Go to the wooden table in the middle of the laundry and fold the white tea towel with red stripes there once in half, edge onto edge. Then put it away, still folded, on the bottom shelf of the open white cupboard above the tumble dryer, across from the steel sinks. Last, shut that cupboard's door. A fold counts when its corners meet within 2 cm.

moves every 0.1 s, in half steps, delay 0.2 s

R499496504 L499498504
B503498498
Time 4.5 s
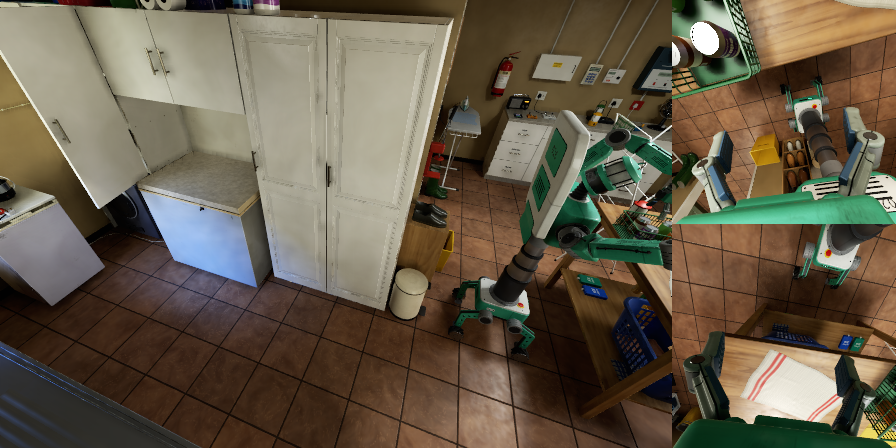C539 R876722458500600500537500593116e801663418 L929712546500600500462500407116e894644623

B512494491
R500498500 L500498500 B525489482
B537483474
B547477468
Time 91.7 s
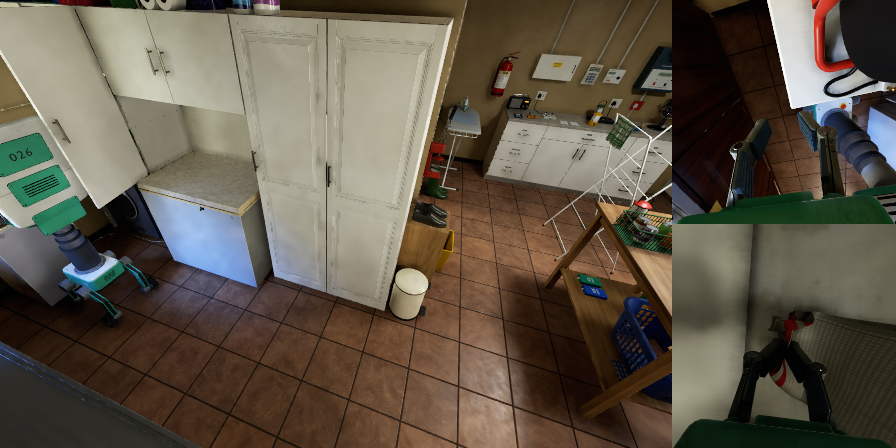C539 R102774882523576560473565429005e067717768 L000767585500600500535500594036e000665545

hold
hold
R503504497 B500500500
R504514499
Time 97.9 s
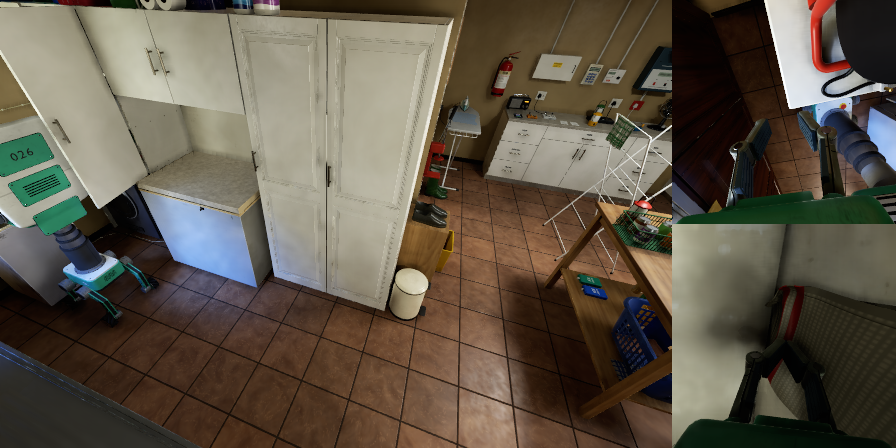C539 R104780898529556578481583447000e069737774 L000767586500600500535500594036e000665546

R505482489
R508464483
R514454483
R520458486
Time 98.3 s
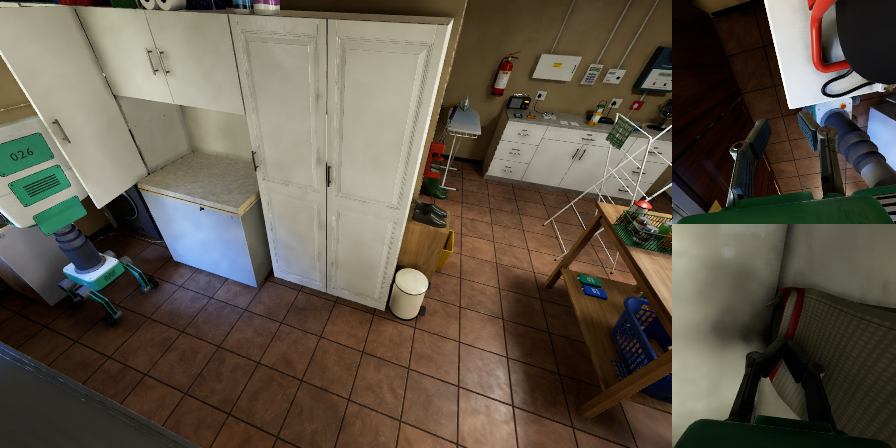C539 R104778898529556578481583447000e069735773 L000767586500600500535500594036e000665546

R516474492
hold
hold
hold
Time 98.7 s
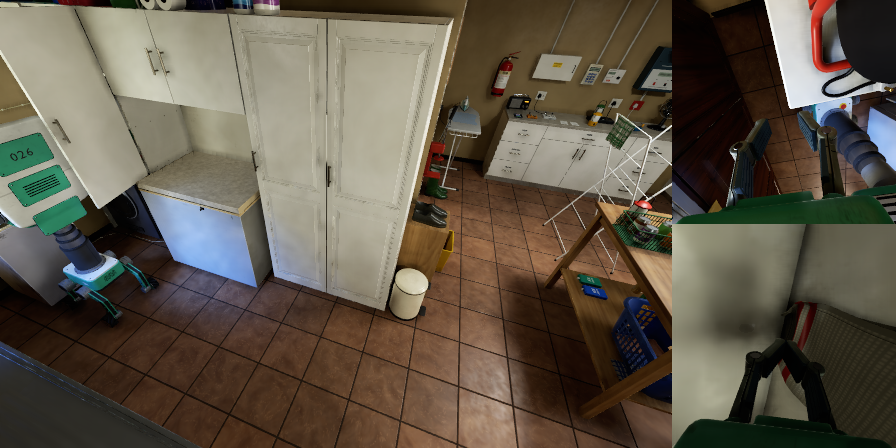C539 R107772896529556578481583447000e070729772 L000767586500600500535500594036e000665546

hold
hold
R501496496
hold
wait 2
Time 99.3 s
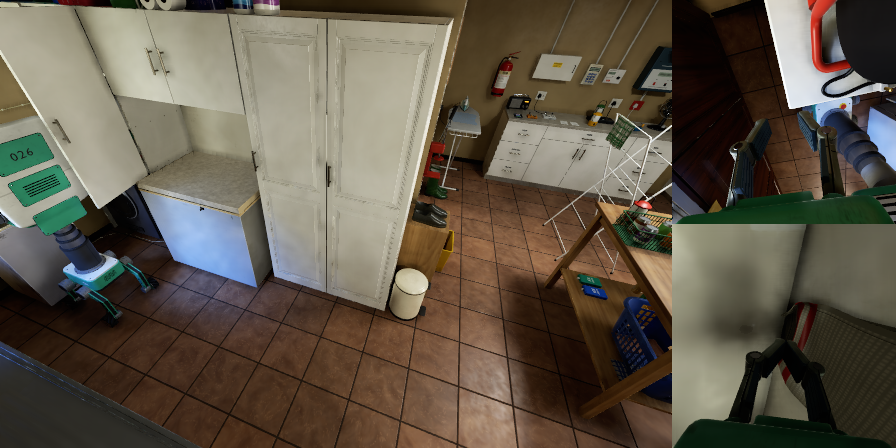C539 R107772896529556578481583447000e070730772 L000767586500600500535500594036e000665546

R499494494496492489500
R499494494491482475500
R497496493488478471500
R497496493488478471500
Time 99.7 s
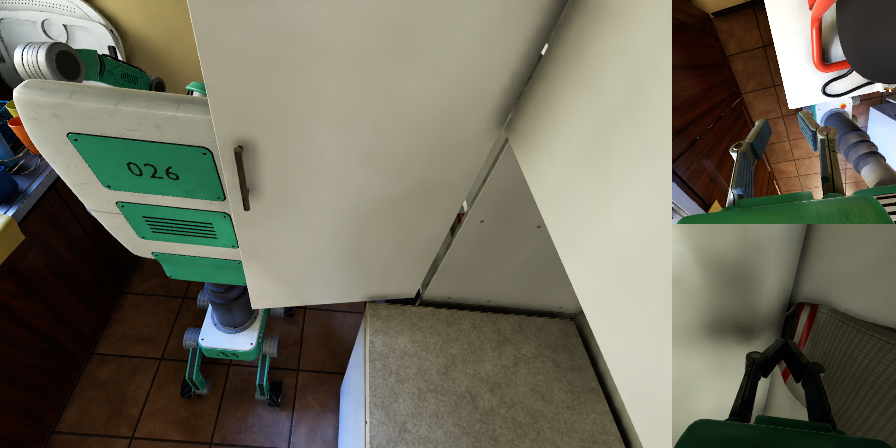C549 R712717446583556494444583500000e582674446 L363711529500600500600500493036e342609462

R493496500468478503500
R492494502467478502500
R492496502467478502500
R495494501468478503500
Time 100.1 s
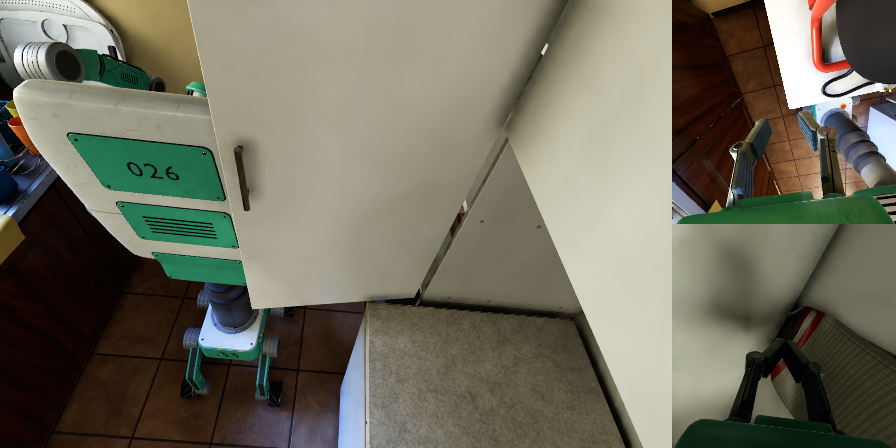C549 R711717447583556495445579472000e582673446 L363711529500600500600500493036e342609462

R495494501468478503500
R493496500468478503500
R492496502467478502500
R493494500467476502500e501506505
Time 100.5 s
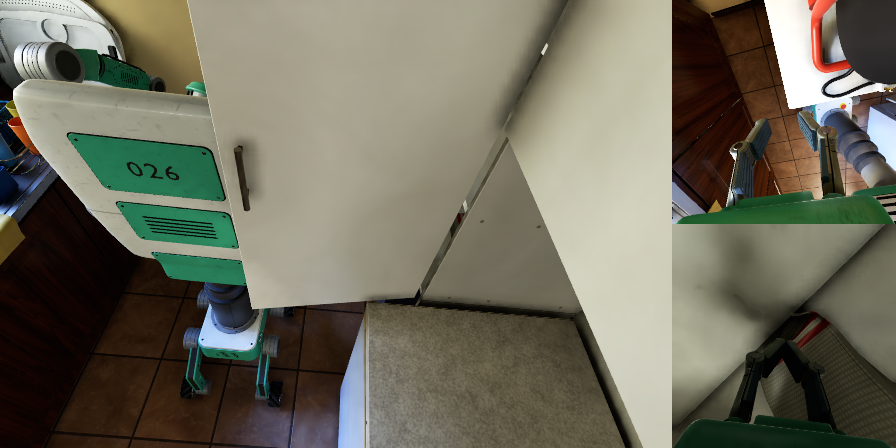C549 R711716448583556494450568447000e582672445 L363711529500600500600500493036e342609462

R493494500468478503500
R493496500468478503500
R493496500468478503500
R493496500468478503500
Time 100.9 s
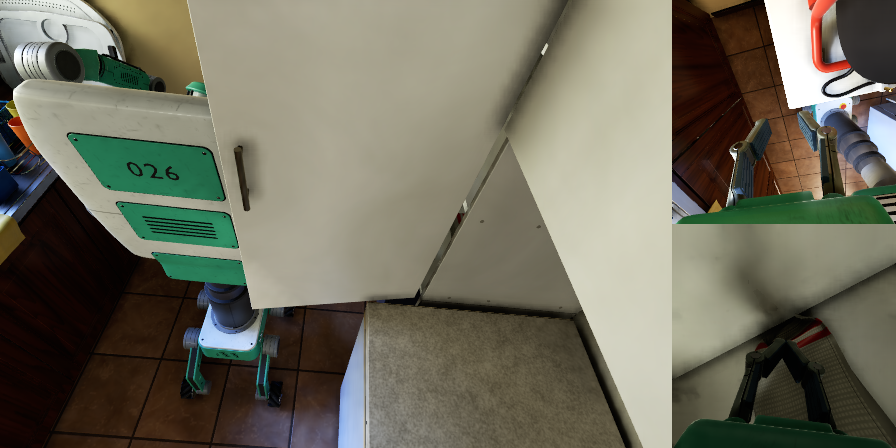C549 R710716448583556495460552425000e581670446 L363711529500600500600500493036e342609462

R493496500468478503500
R495496501467478502500
R493496500467478502500
R493496500468478503500
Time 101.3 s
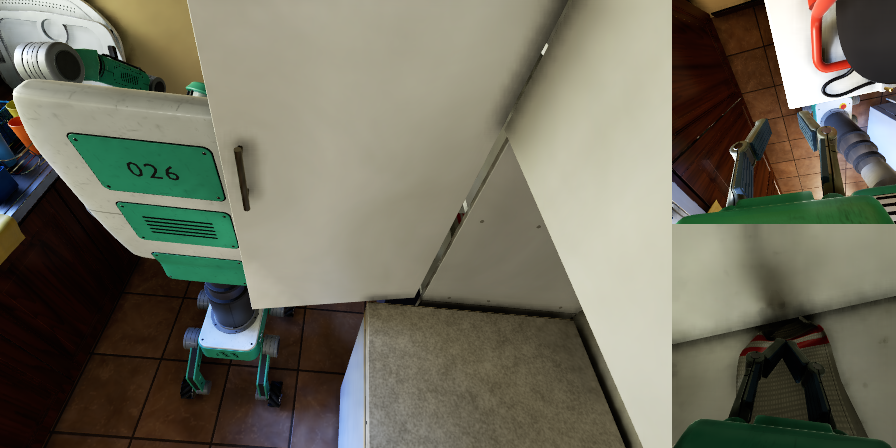C549 R709716449582556495472532409000e581669446 L363711529500600500600500493036e342609462

R493496500468478503500
R495494501471480502500
R496494500481486501500
R496494500
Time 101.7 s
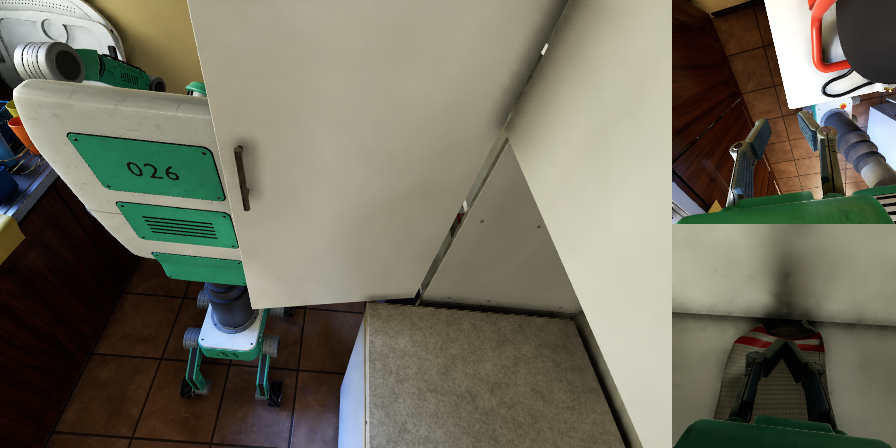C549 R709717449582556494487509401000e581668445 L363711529500600500600500493036e342609462

hold
R497496498500500500500
hold
hold
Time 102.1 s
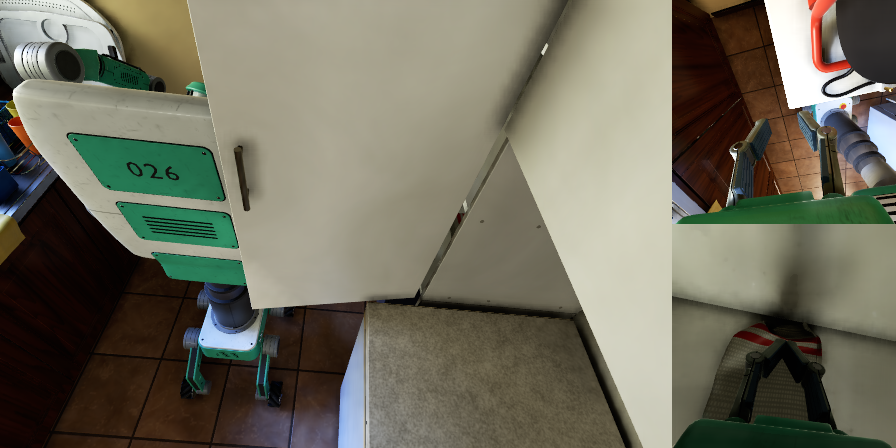C549 R709716450583556495493501400000e581667445 L363711529500600500600500493036e342609462

L494498499 B500498500
L489498499 B500496500
L484498500 B500492500
L479496500 B500490500
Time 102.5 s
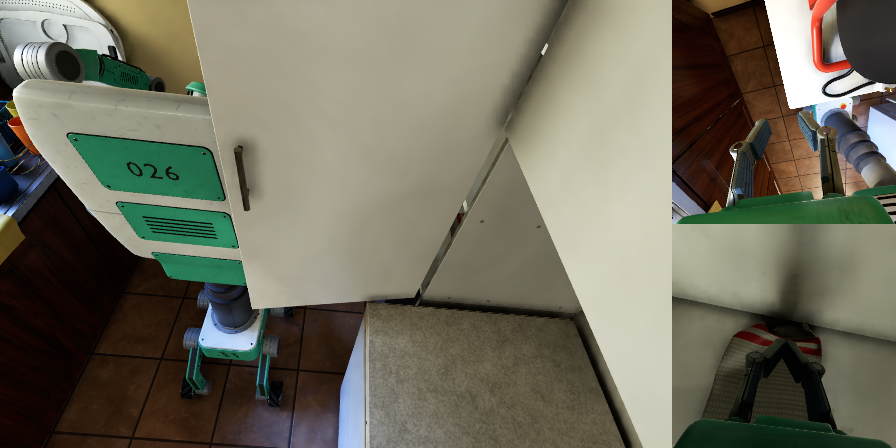C549 R709716450583556495493501400000e581668445 L363711529500600500600500493036e342609462

L475496499 B500487500
L472496500e468506503 B500486500
L468498500e453510505 B500485500
L468498500e449512505 B500485500
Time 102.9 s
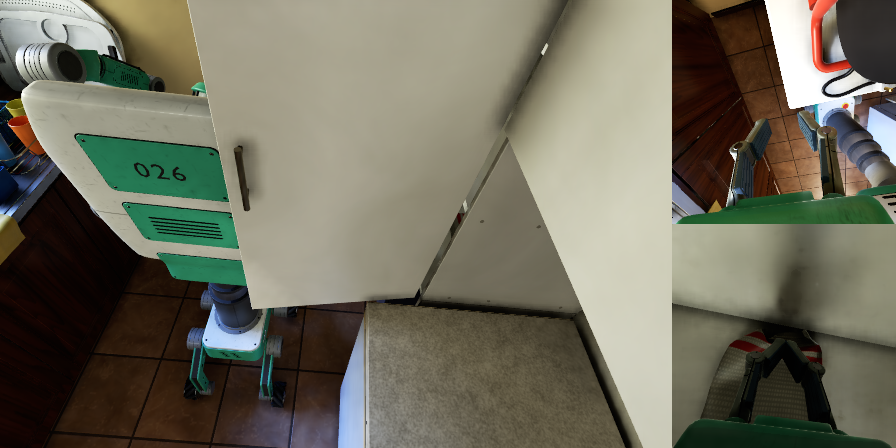C549 R713717449583556495493501400000e585668444 L363711529500600500600500493036e343609461

L468500500e453512505 B500486500
L472498500e458512506 B500487500
L477498500e466512503 B500489500
L479498500e475510504 B500491501
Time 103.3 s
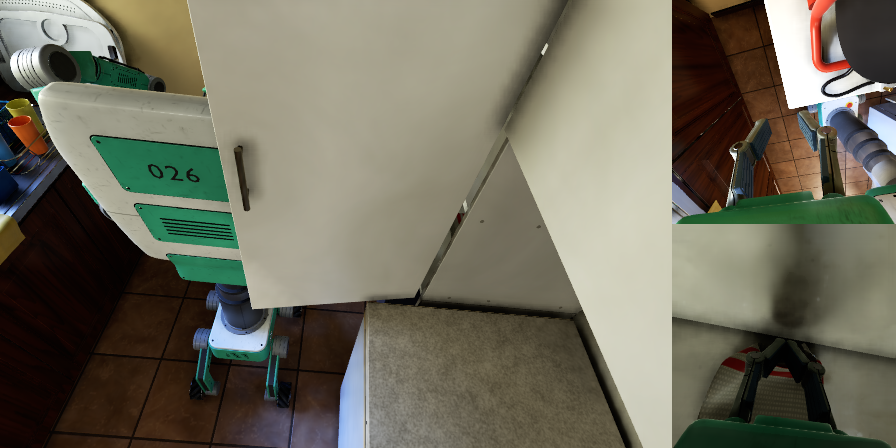C549 R720717449582556495493501400000e591668444 L363711529500600500600500493036e339612461

L487498499e486506504 B500495500
hold
hold
hold
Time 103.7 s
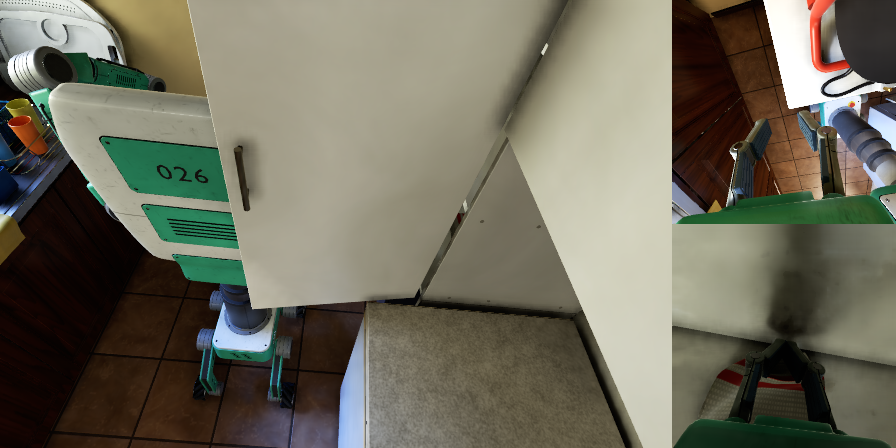C549 R723717449582556495493501400000e594668444 L364711529500600500600500493036e336614461

hold
hold
hold
hold
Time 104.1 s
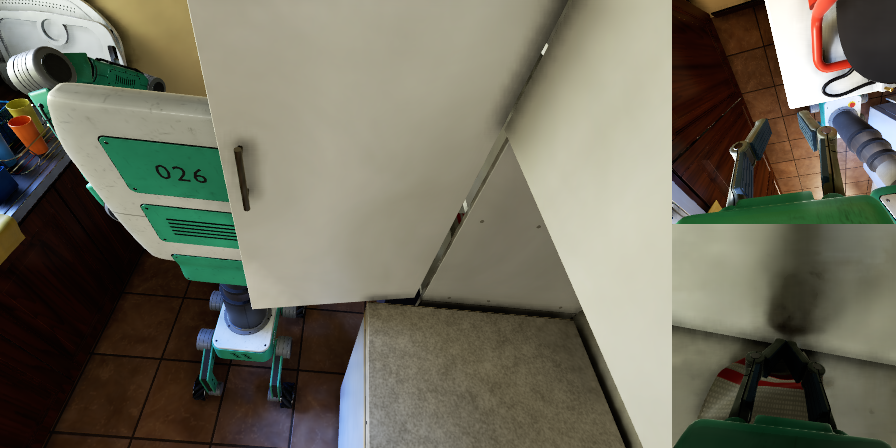C549 R722716449583556495493501400000e594667444 L363711529500600500600500493036e336614461

hold
R498498496
R501508494
R505518491498500499500
R507524492
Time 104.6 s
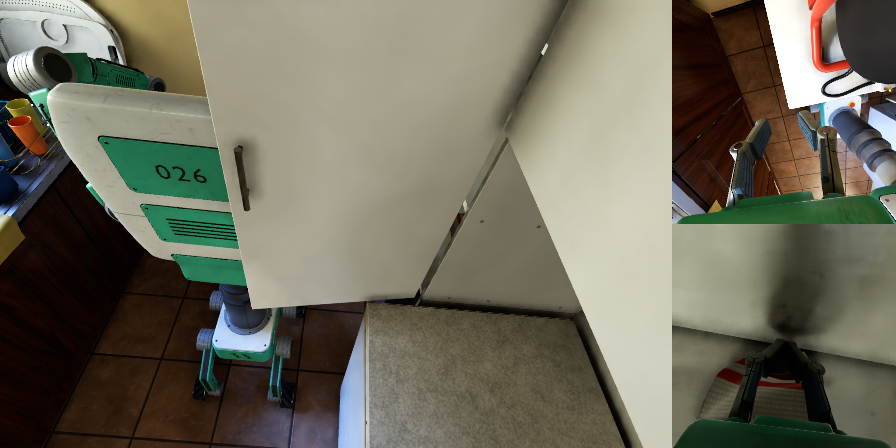C549 R722717449583556495493501400000e595668444 L363711529500600500600500493036e336614461

R506522494
R503518495
R500512496501500498517
R498506496
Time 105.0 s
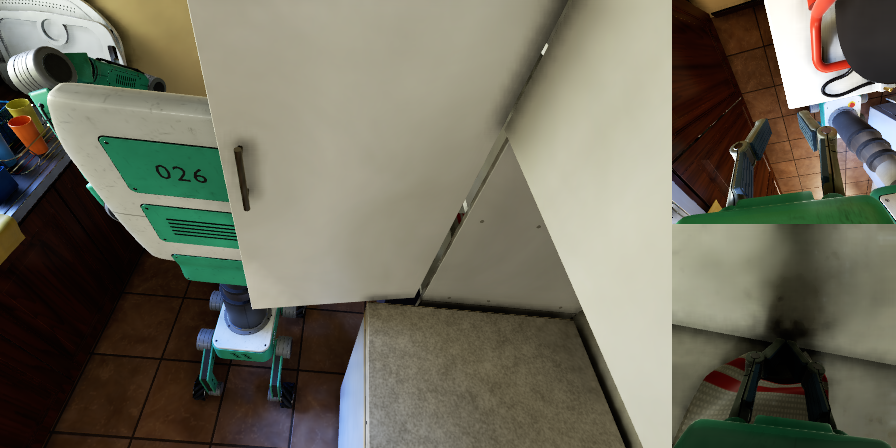C549 R724722448583556494493500400000e596673443 L363711529500600500600500493036e336614461

hold
R496496500
hold
hold
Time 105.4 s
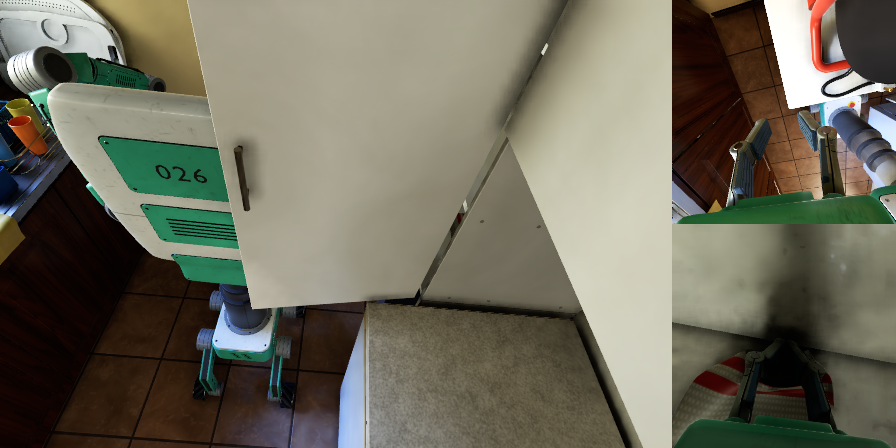C549 R725724447583555494493500400000e597676443 L363711529500600500600500493036e336614461

hold
hold
hold
hold
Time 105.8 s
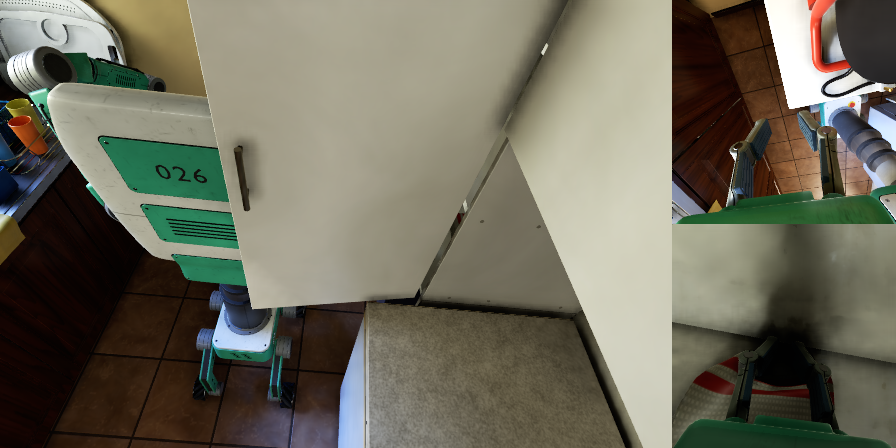C549 R725724447583555494493500400017e597676443 L363711529500600500600500493036e336614461

R497494498500500500521
hold
R497496498
hold
R497496498500500500520
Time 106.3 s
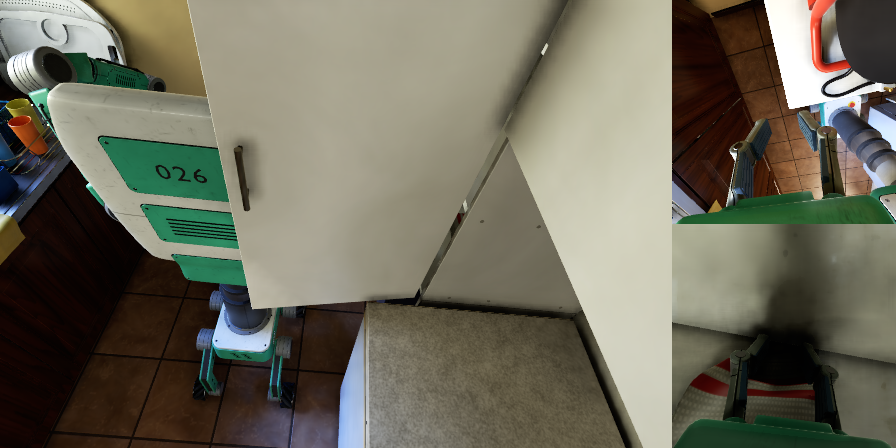C549 R725724447583556494493500400038e597676443 L363711529500600500600500493036e336614461

R498496496
R498498496500500500527
R499498497
R499498497500500500526
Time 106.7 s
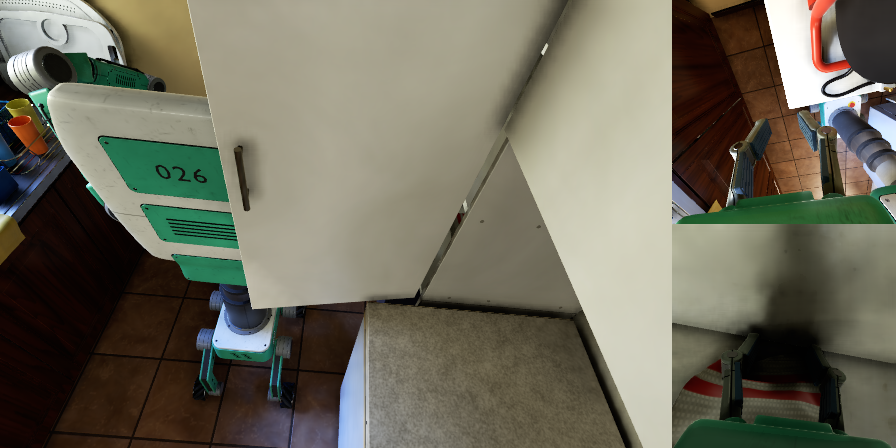C549 R725724447583556494493500400058e597677442 L363711529500600500600500493036e336614461

R499500497
R499500497500500500525
R501498498
R501498498
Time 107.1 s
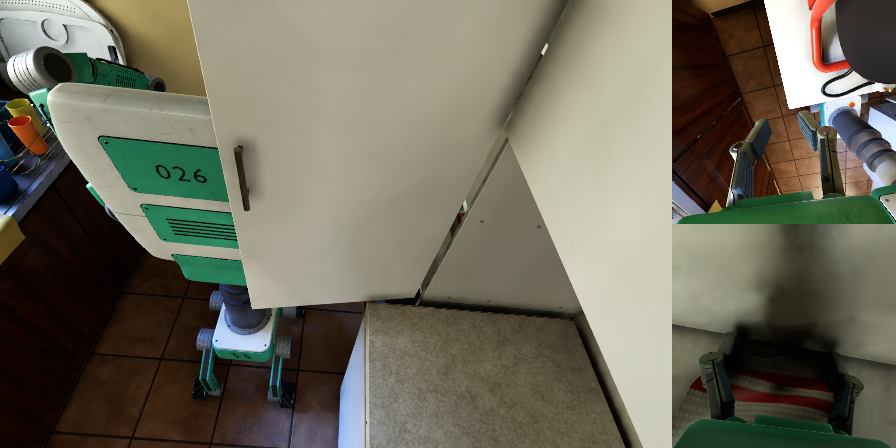C549 R726725447583556494493500400097e598679442 L363711529500600500600500493036e336614461

hold
hold
hold
hold
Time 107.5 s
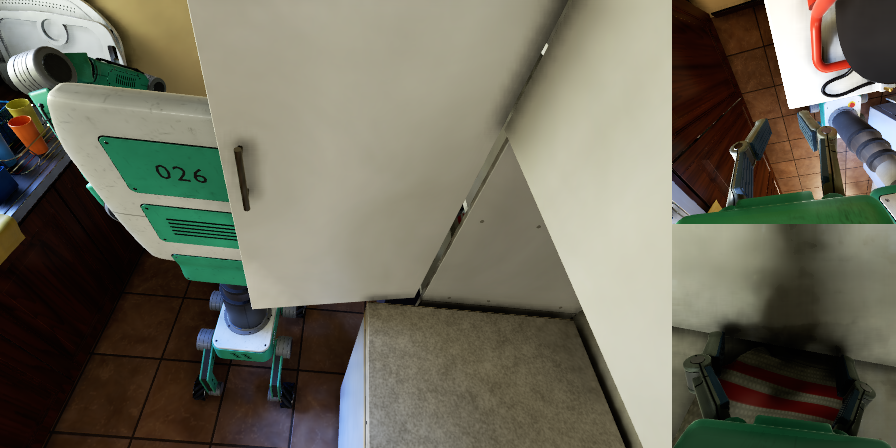C549 R727726447583556494493499400116e599682441 L363711529500600500600500493036e336614461

R492484498
R489472499
R481460501
R475460499
R480470498
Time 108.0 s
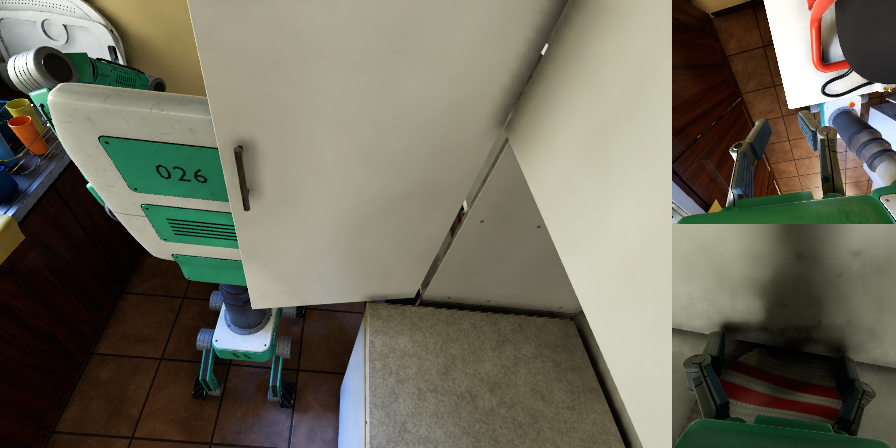C549 R727724447583556494493500400116e598680441 L363711529500600500600500493036e336614461

hold
hold
hold
hold
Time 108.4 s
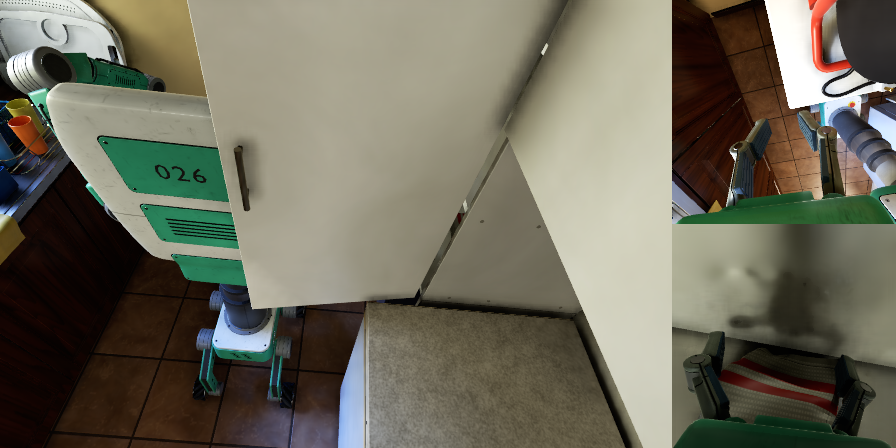C549 R724718447583556494493500400116e596671442 L363711529500600500600500493036e336614461

hold
R477498500503500499474
R456500500503500499460
R444498500500500500460
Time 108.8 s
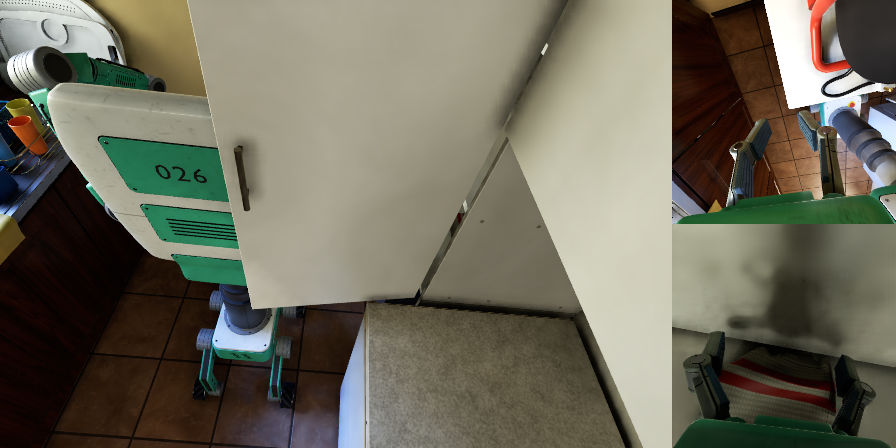C549 R724719447583556494493500400116e596672442 L363711529500600500600500493036e336614461

R447498500500500500460
R466500499500500500470
hold
R498494499
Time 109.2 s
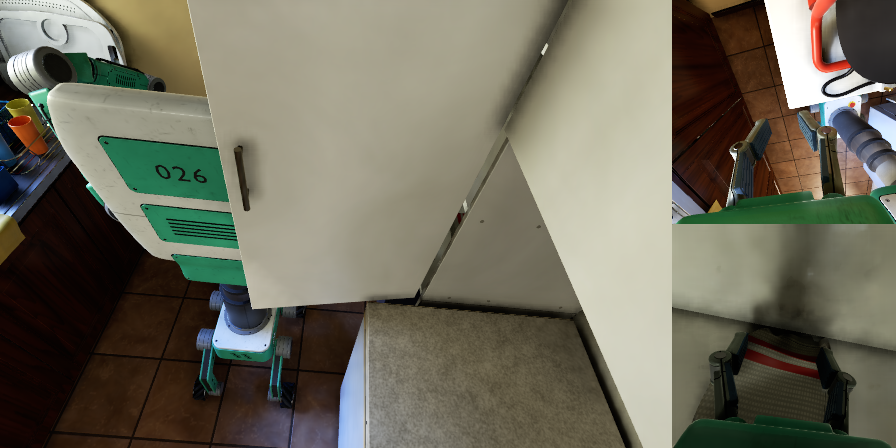C549 R715720448583555495493501400075e590659447 L363711529500600500600500493036e336614461

hold
hold
hold
hold
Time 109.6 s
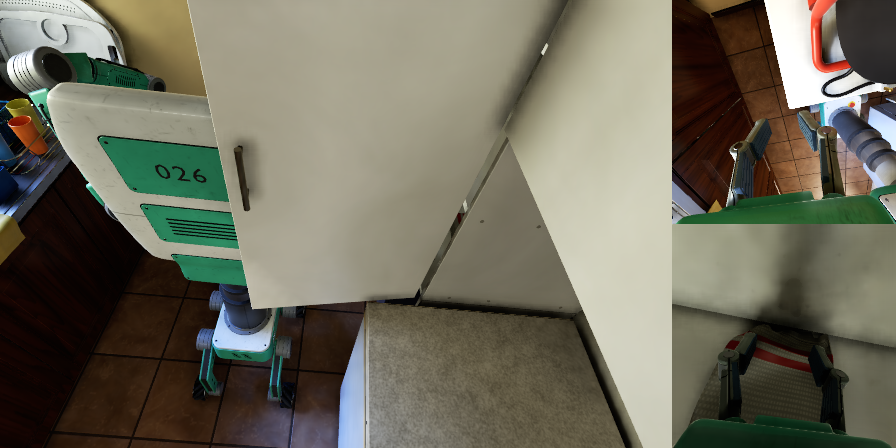C549 R715720447583556494493500400065e590659447 L363711529500600500600500493036e336614461

R508494491500500500478
R518492480500500500460
R530492471500500500460
R533490466500500500460
R529494466
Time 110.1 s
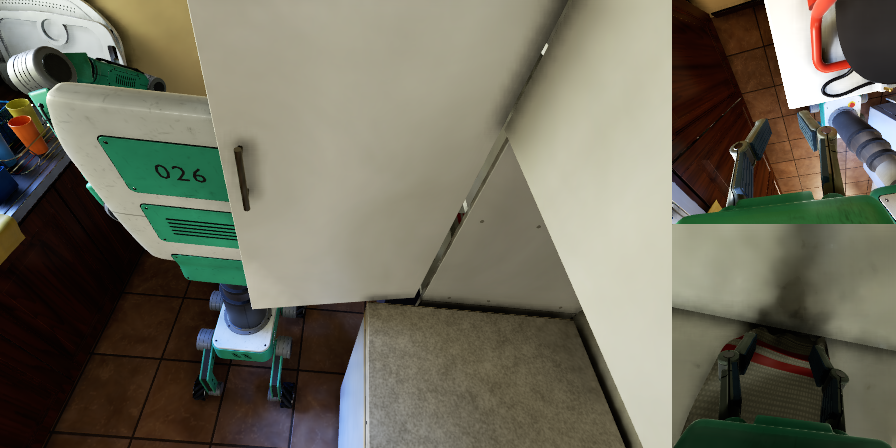C549 R717720446583556494493500400065e592661445 L363711529500600500600500493036e336614461

R520500465500500500460
R513506469501500498466
R507510472
R503512474
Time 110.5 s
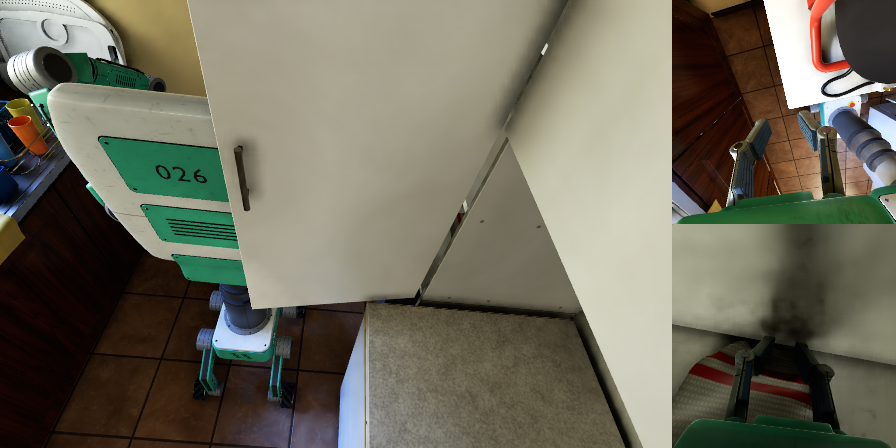C549 R724720439582556494493500400025e596669437 L363711529500600500600500493036e336614461

R501512475
R497508473
R494504471
R494500471
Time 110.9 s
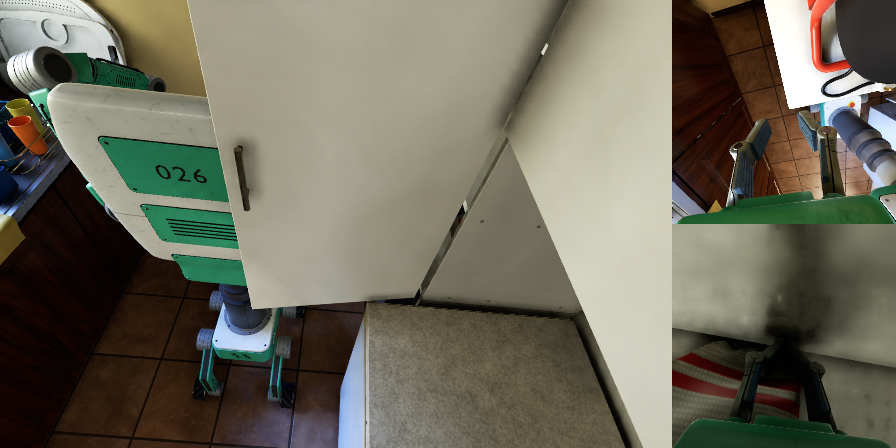C549 R725723434583556495493500400000e597673433 L363711529500600500600500493036e336614461

R494500474
R496500479
R496500484
hold
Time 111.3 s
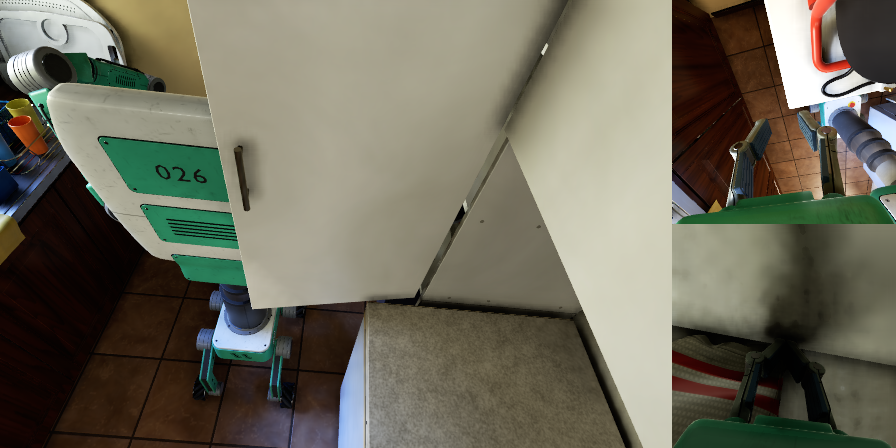C549 R725724429583556495493501400000e597672430 L363711529500600500600500493036e336614461

R496496495
hold
hold
hold
R497496498
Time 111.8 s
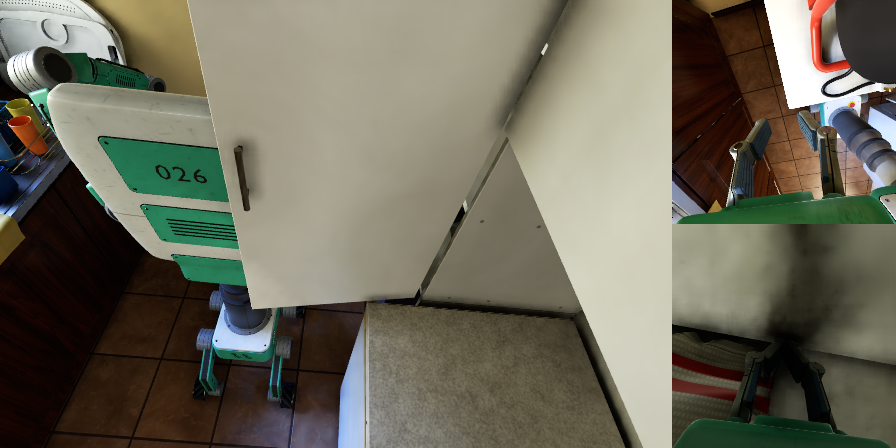C549 R725725427583556495493500400000e598672429 L363711529500600500600500493036e336614461

R497500498
R497504498
R497506498
R497506498
R497508498
R497510498
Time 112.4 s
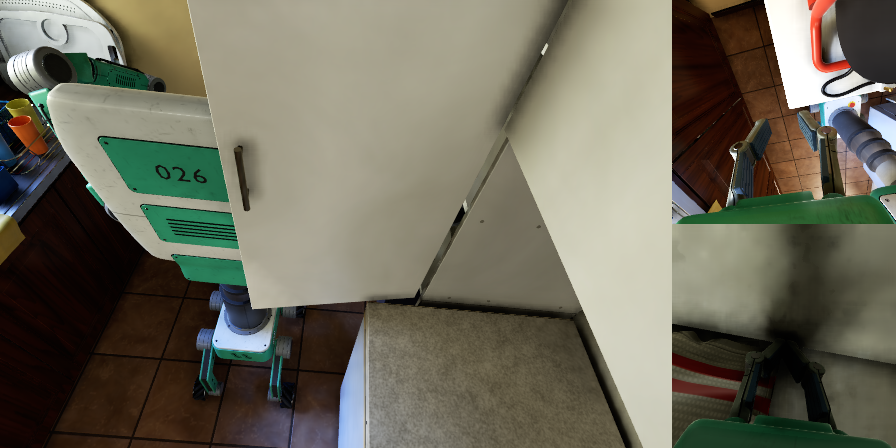C549 R725726427583555495493501400000e598672429 L363711529500600500600500493036e336614461

hold
R497508498
R496508502
R497508510
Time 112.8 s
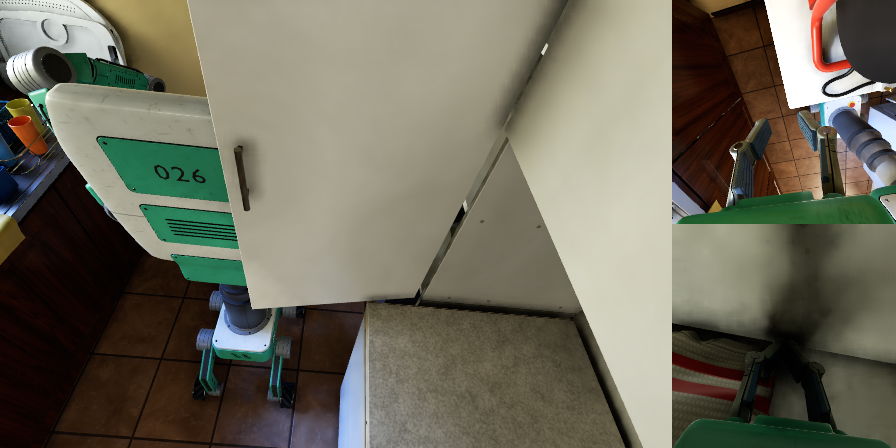C549 R725726427584555495493501400000e598673429 L363711529500600500600500493036e336614461

R498508512
R499508513
R499506513
R499508513
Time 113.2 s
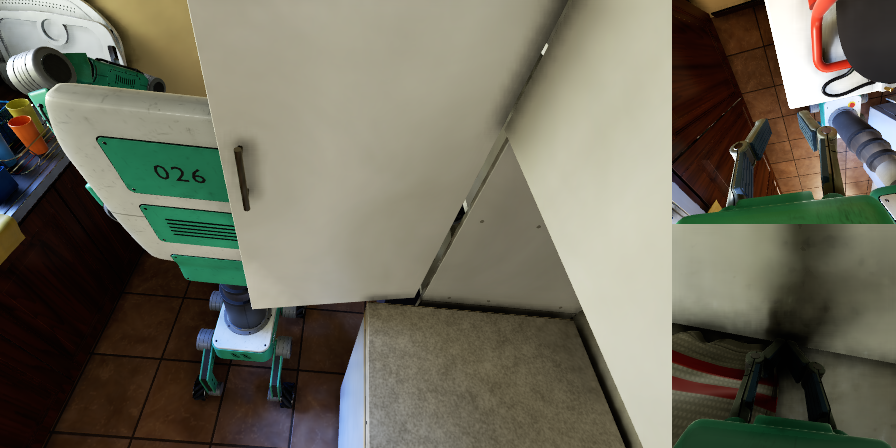C549 R725726429583555495493500400000e598673430 L363711529500600500600500493036e336614461

R498506512
R499506511
hold
R497506501
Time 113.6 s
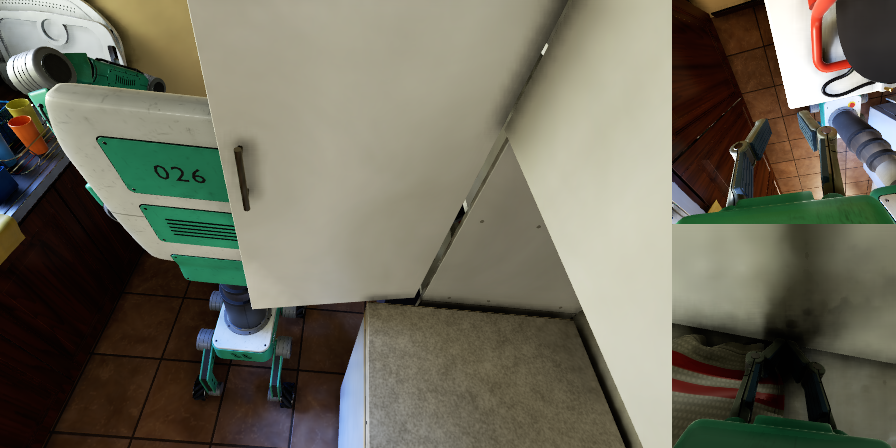C549 R725726432583555495493500400000e598674432 L363711529500600500600500493036e336614461

hold
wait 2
R496492495
R494486494500500504500
R491478495
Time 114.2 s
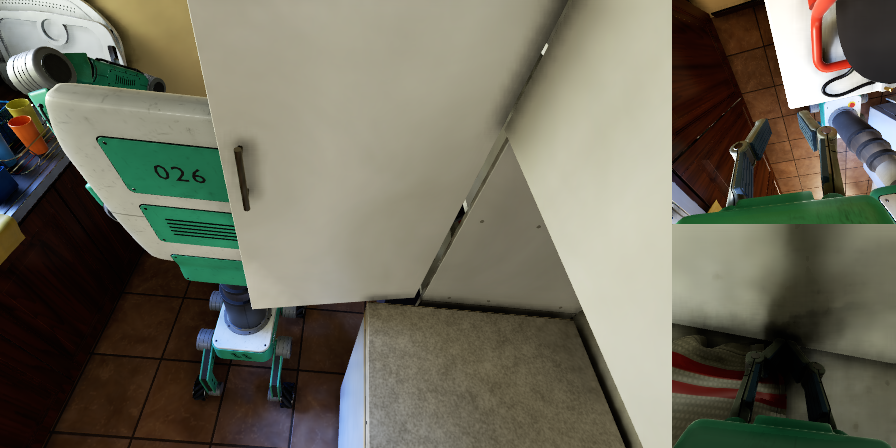C549 R725726433583555495493500400000e598674433 L363711529500600500600500493036e336614461

R489468499499500502540
R489462507500500500540
R492466514500500500540
R496478516500500500540
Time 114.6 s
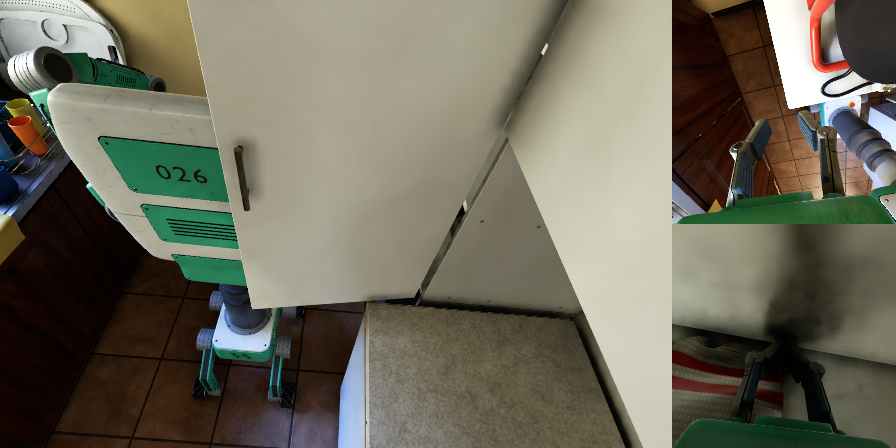C549 R724723432582557494493500400000e597671432 L364711529500600500600500493036e336614461

R500490512500500500540
R501494505500500500540
R498496499500500500538
R497496498
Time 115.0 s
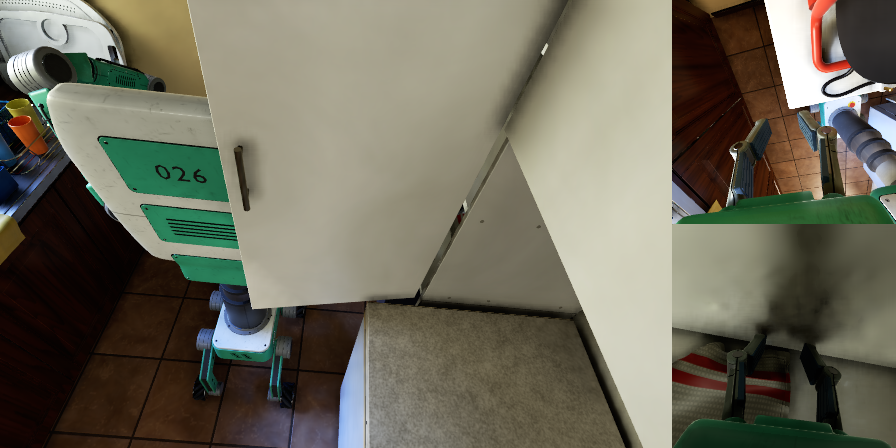C549 R724719435582557494493500400055e596669434 L363711529500600500600500493036e336614461

hold
hold
hold
hold
